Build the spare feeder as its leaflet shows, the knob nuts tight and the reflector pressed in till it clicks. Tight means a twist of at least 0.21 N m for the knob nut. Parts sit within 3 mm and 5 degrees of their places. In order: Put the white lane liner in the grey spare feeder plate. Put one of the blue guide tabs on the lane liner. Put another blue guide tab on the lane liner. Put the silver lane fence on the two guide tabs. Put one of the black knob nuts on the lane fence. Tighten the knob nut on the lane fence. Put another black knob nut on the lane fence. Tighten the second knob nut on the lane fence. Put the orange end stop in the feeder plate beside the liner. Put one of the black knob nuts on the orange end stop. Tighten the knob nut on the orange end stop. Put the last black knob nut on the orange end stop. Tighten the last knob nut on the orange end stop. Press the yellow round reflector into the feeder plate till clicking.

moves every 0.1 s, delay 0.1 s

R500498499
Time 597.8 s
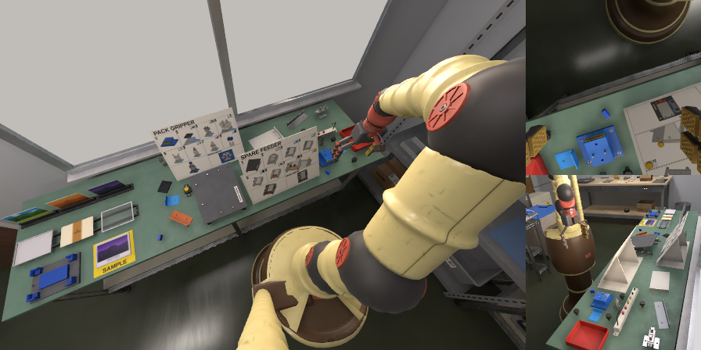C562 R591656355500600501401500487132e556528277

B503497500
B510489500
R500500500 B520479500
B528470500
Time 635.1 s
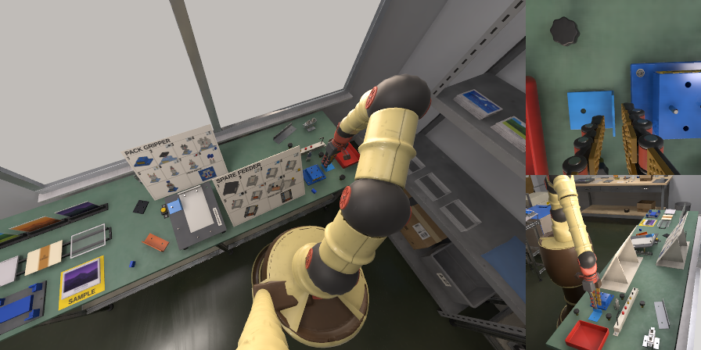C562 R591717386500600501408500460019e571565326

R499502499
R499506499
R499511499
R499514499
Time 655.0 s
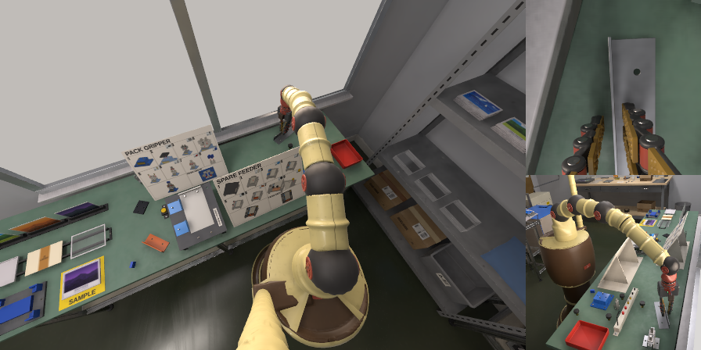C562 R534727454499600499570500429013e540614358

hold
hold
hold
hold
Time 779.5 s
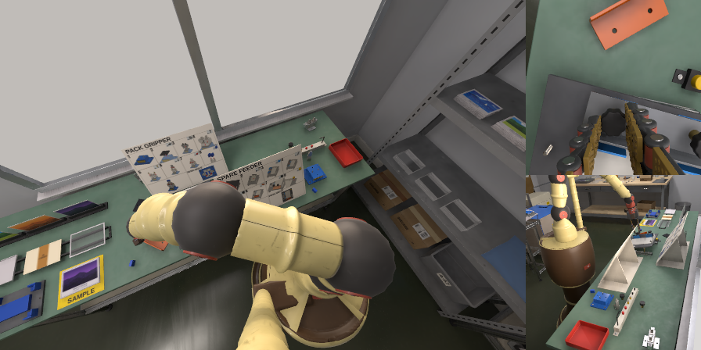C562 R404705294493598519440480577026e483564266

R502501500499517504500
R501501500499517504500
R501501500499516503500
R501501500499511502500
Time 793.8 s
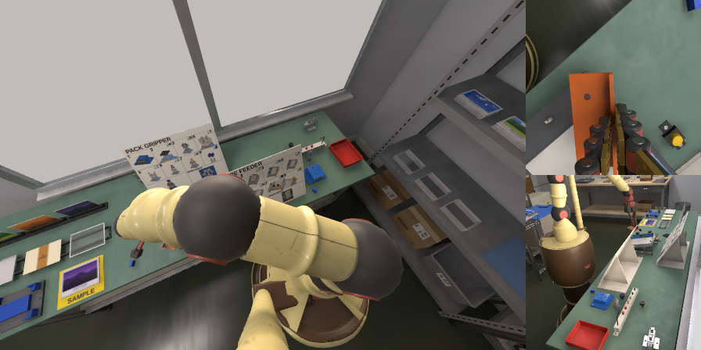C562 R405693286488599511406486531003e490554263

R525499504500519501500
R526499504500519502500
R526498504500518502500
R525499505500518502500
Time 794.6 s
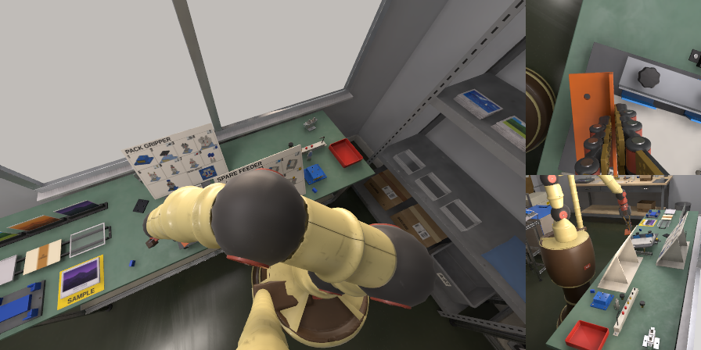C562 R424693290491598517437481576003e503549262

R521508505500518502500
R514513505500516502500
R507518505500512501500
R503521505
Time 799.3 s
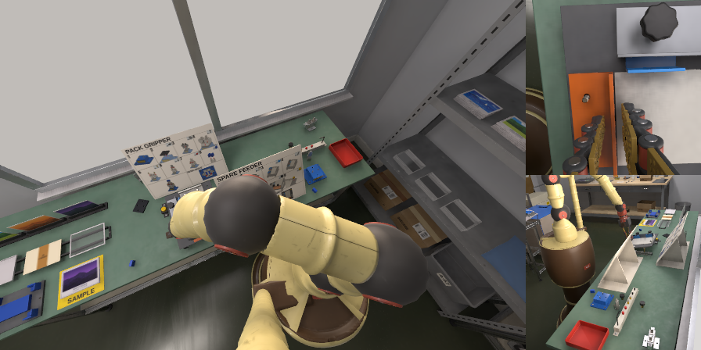C562 R430712295492598519461480590019e495560266

R503473494
R503466495
R500464506500496499500
R496467519500491498500
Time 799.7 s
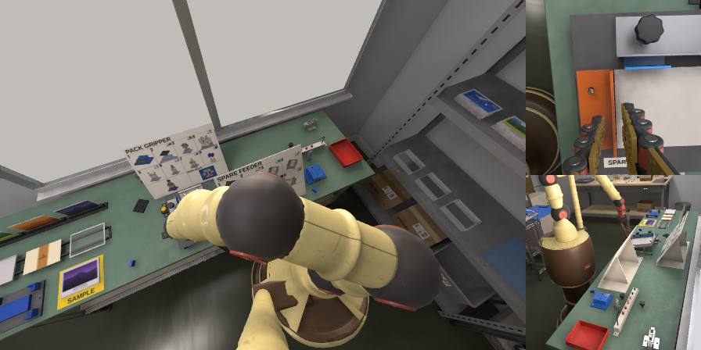C562 R431700295492598519459479589019e502553264

R492475535499487498500
R490484545499484498500
R489488550500482498500
R489487550501482498500
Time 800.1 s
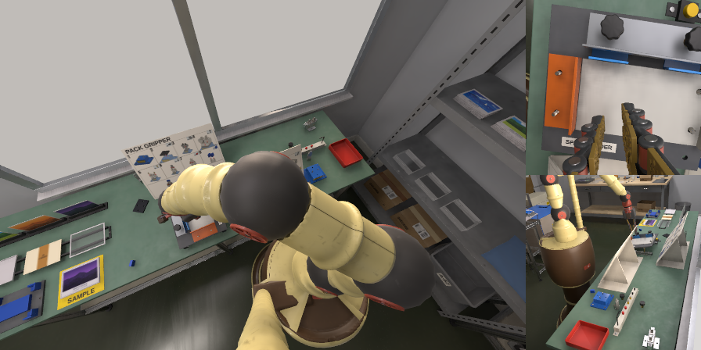C562 R427693312491598516440482578019e501550272

R488487548501482498500
R488487547501482498500
R489488547501482498500
R491488548501483498500
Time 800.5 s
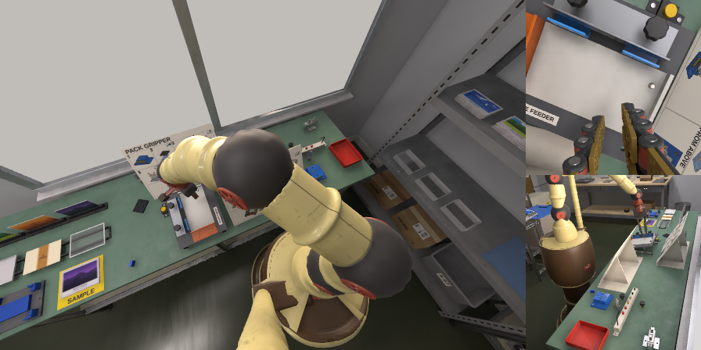C562 R421688333490599513421484559019e497552282

R498489549500483498500
R505490549500482498500
R517491546501482498500
R528494541501482498500
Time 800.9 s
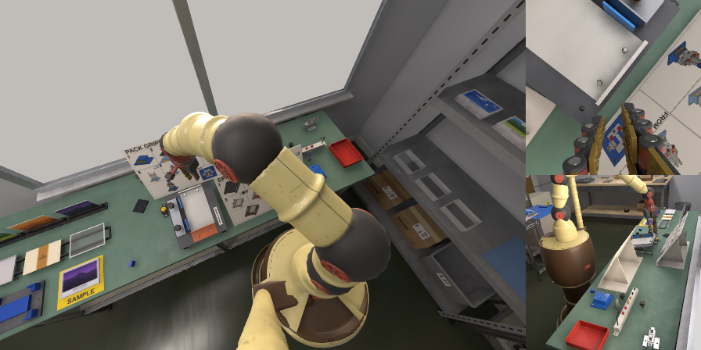C562 R423685353491599510408488537019e497555292

R537496533501482499500
R542499526501483498507
R545500523501483498500
R546500522500482498516
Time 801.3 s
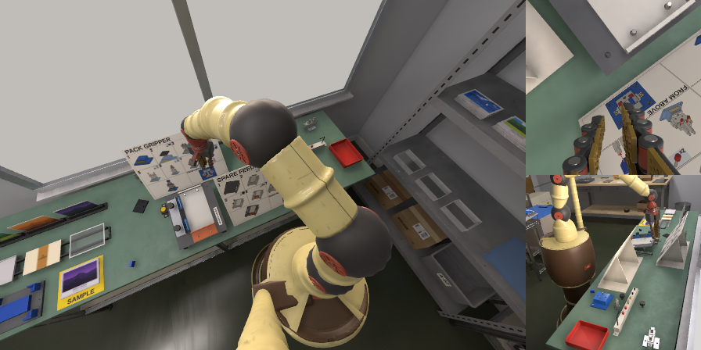C562 R439684366490599508401489512019e504554298

R547501522500482497500
R547500521500483497518
R546500520500483497500
R546501519500482498500
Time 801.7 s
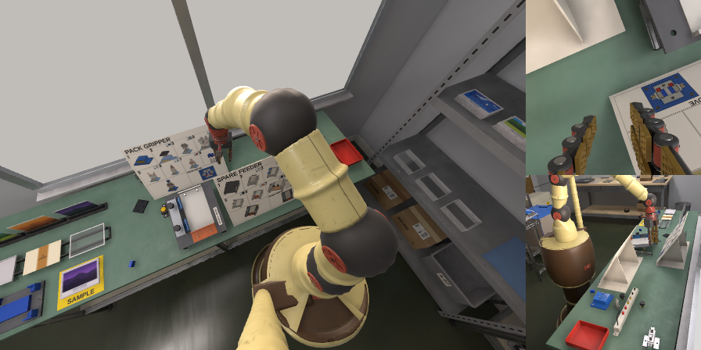C562 R459685375492600504401492487040e512553302

R547502519500482497500
R549501520501483497500
R548501521501483497500
R546501520500482497500
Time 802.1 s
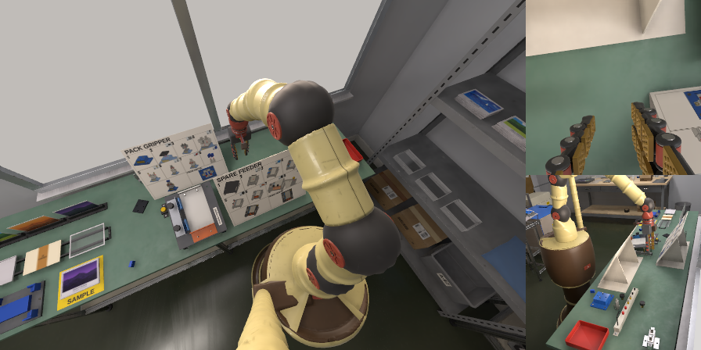C562 R478687383494600503408495462040e519554307

R546501520500482497500
R547500520500483497500
R548501520500483497500
R548502520501482498500
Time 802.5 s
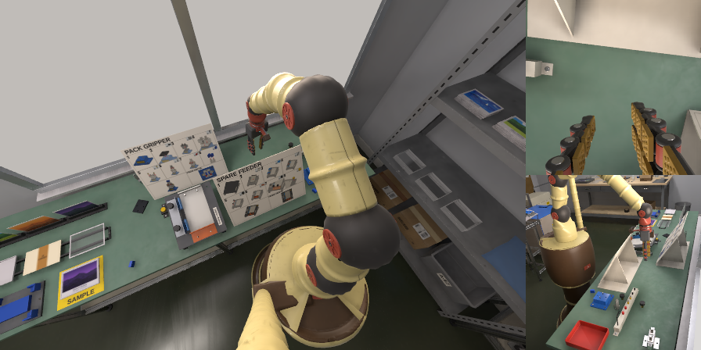C562 R498688392496600501421497439040e526555312

R549502521501482498500
R549501521500484497500
R548500522500488497500
R547500522501493498500
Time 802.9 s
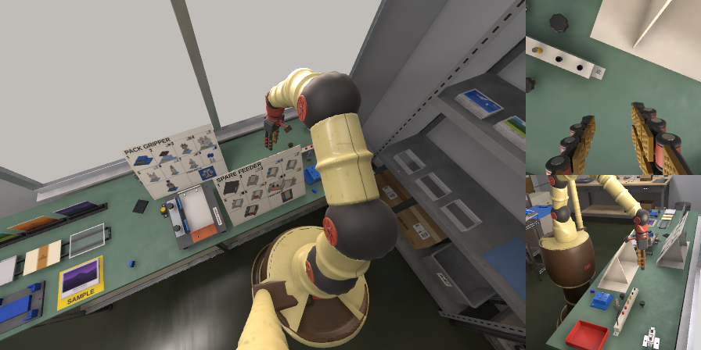C562 R518689401499600500437499423040e533558318

R548500521501497499500
R548500519
R549503513
R547508506
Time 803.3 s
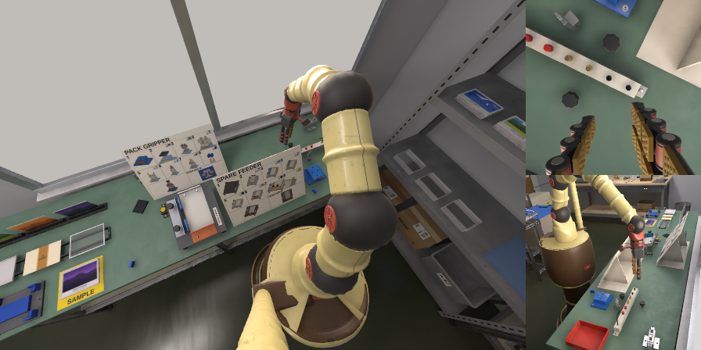C562 R538690409499600500439499421040e542561323

R538516492
R527521480
R515522471
R507520470
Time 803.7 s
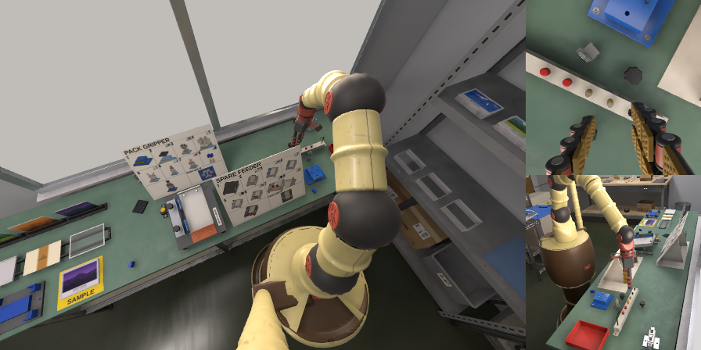C562 R550699403499600500439500421040e547562322

R502521474
R502522480
R502522486
R501520492
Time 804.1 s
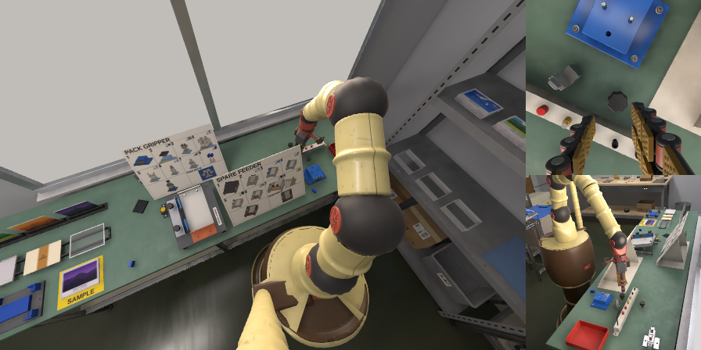C562 R551708395500600501439500421041e548564322

R500517495
R500514497
R500510498
R500507498
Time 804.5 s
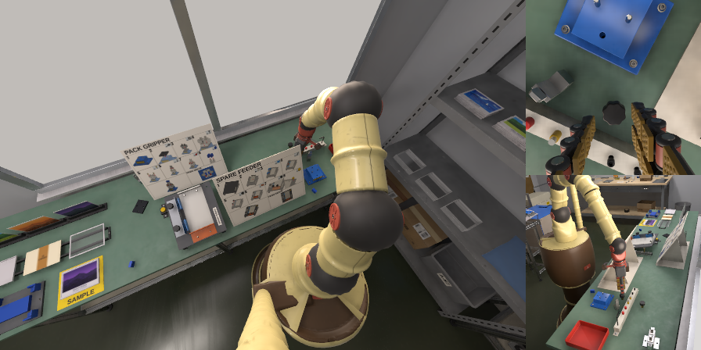C562 R551715393500600500439500421040e548567324

R500503499
hold
hold
hold
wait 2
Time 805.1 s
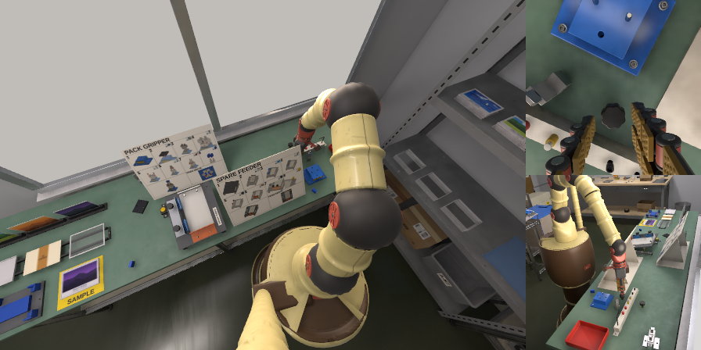C562 R551716393500600501439500421040e548568325

R500498498
hold
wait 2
R500502500
R500505500
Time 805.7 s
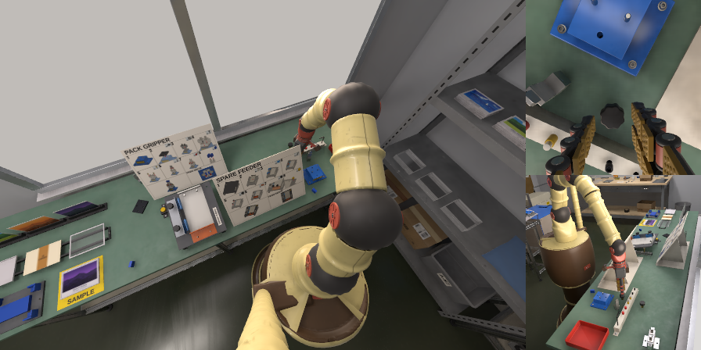C562 R551717393500600501439500421040e548568325

R501508500
R502509500
R502508499
R501505498
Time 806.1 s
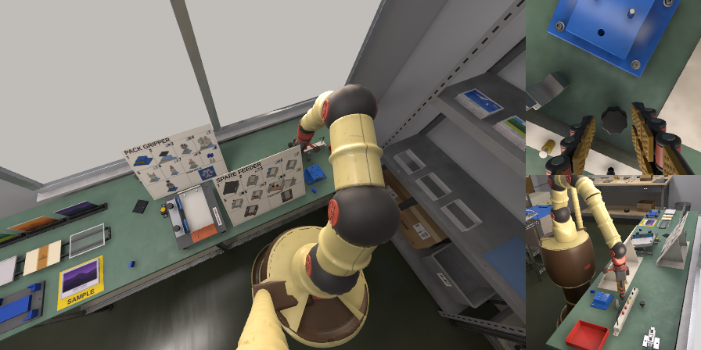C562 R551721393500600500439500421040e548571327

R501501499
hold
R500498499500500500477
R500498499
hold
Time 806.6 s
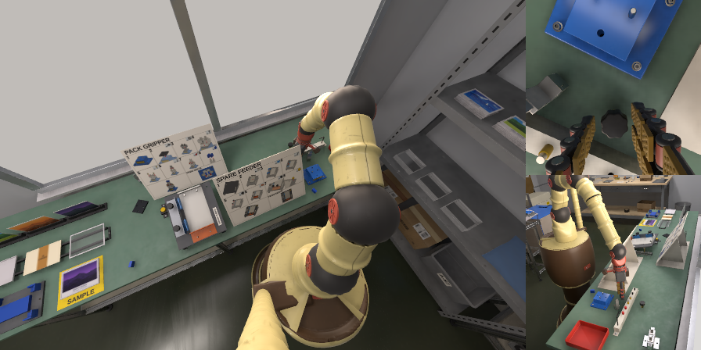C562 R551722393500600500439500421040e548571327

hold
hold
hold
hold
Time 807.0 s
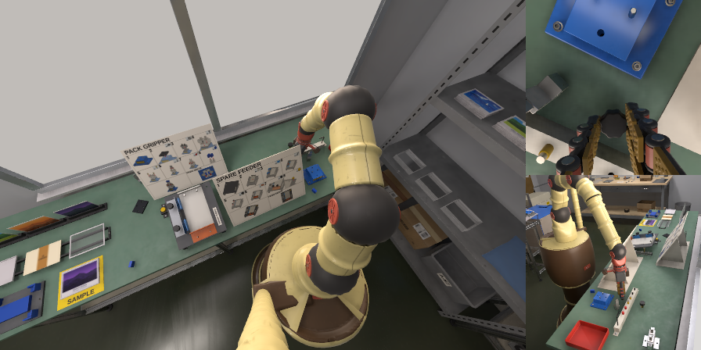C562 R551722393500600500439500421027e548571327

hold
hold
hold
R501493499
R501487499
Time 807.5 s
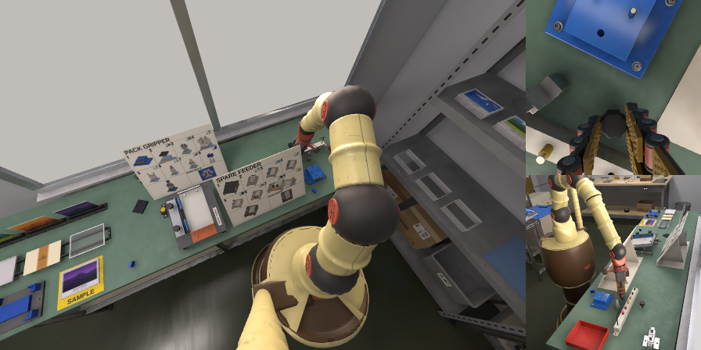C562 R551722393500600500439500421027e548571327

R501479499
R501474499
R500467503
R499463509
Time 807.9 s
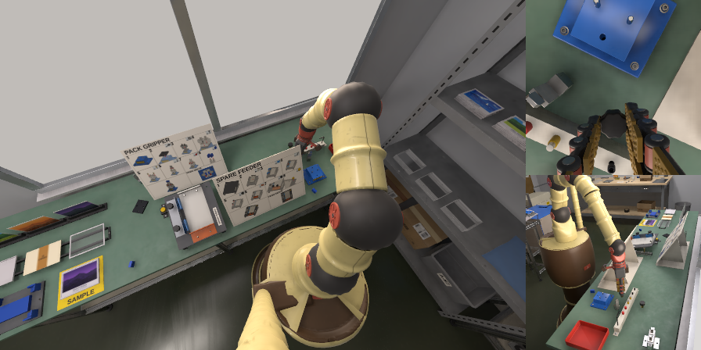C562 R551713393500600501439500421027e548565322

R497462521
R495464532499499500500
R490467535500495500500
R484470529501490500500
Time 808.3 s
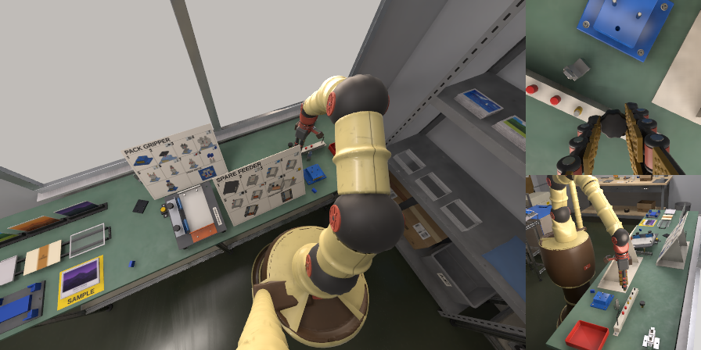C562 R549696405500600500441500419027e547562323

R474475515501486501500
R466480503502483501500
R463486492502481501500
R463491486501480500500
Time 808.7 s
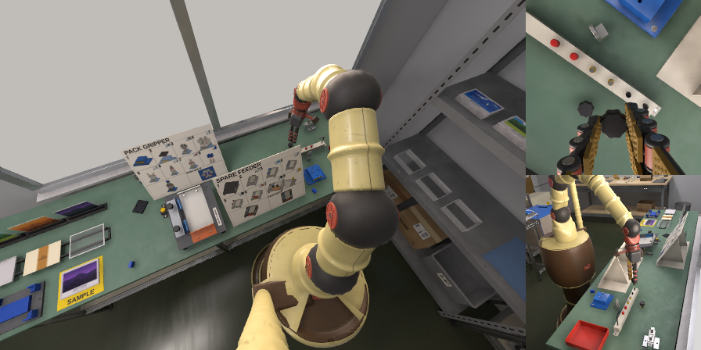C562 R538689409499600502458501409027e541559321

R463494483501480500500
R462496483501481501500
R461495483501481501500
R461495483501481501500
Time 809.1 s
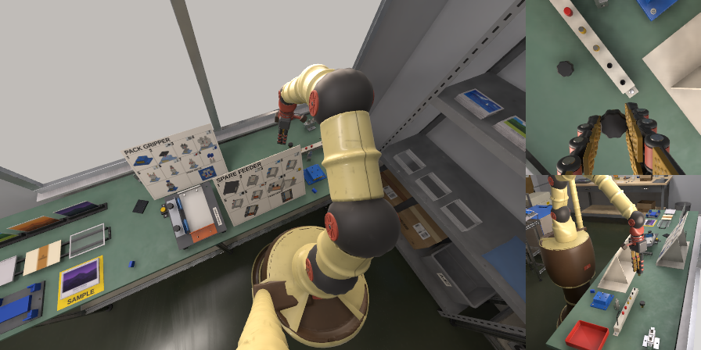C562 R522687403499600503486503401027e535555316

R463496482501481500500
R464497482501481500500
R464497482501480501500
R463497482501480501500
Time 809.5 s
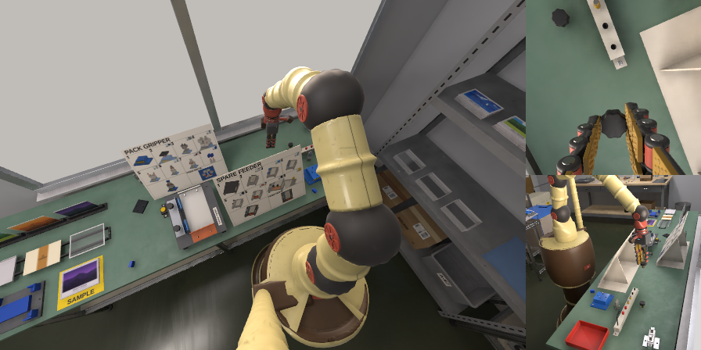C562 R506686396498600504514505401027e528553311

R463496482501481500500
R464496482501481500500
R464497481501481500500
R464497480502481500500
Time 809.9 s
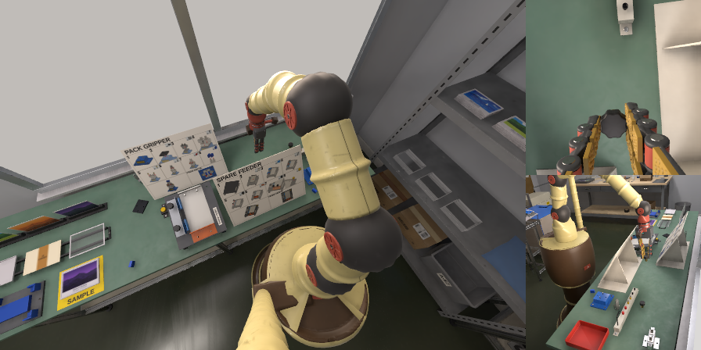C562 R490685389497600506542506409027e522552307

R462497480502481500500
R460496481501481500500
R461496482501481500500
R462496483501481500500
